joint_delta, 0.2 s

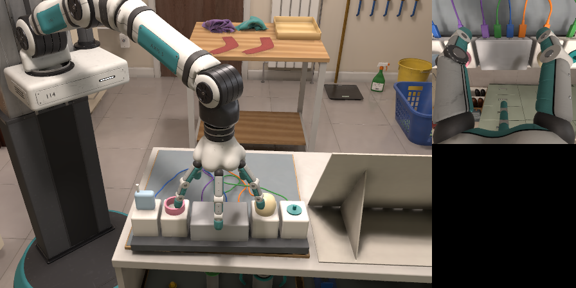R joints -4 61 47 0 72 11, 786 51 1001, 1 0 -100, 99 -13 1, 158, tips 0 -90 146, 86 -28 146, 53 73 146, -53 73 147, -86 -28 147. Torso joints 732. Base. Camera 1299 -414 1560, -64 56 -53, 67 75 0

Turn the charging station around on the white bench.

R501511498500492499500t500500500i500500500m500499500r500500500l500500500 B500500500
